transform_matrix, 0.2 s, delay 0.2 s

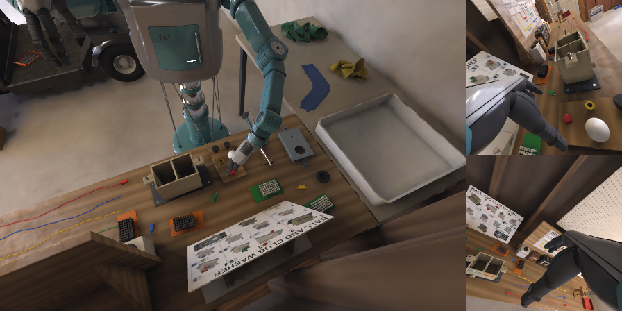R 546 -153 587, 0 0 -100, 100 0 0, 96, tips 15 -12 123, 21 106 124, 4 106 125. L 617 205 121, -12 -13 -98, -74 67 0, 71, tips 15 12 123, 16 -105 124, 6 -43 75. Base. Camera 1021 149 863, -51 5 -86, 10 100 0
right matrix: -0.001 1.000 -0.004 0.546 1.000 0.001 0.001 -0.153 0.001 -0.004 -1.000 0.587; gripper: 0.096; thumb: 0.015 -0.012 0.123; index: 0.021 0.106 0.124; middle: 0.004 0.106 0.125
left matrix: -0.662 -0.741 -0.118 0.617 -0.729 0.672 -0.128 0.205 0.174 0.001 -0.985 0.121; gripper: 0.071; thumb: 0.015 0.012 0.123; index: 0.016 -0.105 0.124; middle: 0.006 -0.043 0.075
base: 0.000 0.000 0.000

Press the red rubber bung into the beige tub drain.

left matrix: -0.662 -0.741 -0.118 0.613 -0.729 0.672 -0.128 0.197 0.174 0.002 -0.985 0.080; gripper: 0.053; thumb: 0.015 -0.001 0.124; index: 0.016 -0.092 0.125; middle: 0.006 -0.043 0.074
